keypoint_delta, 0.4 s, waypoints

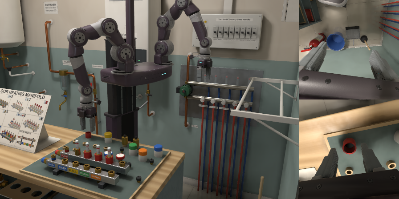R -339 579 1423, 0 100 0, 90 0 -43, 52. L 339 351 1691, 0 100 0, 65 0 76, 94. Base. Camera 1505, 0 28 96, 100 0 0

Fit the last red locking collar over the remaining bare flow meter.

R499522499 L500500500500500500500500500 B500500500
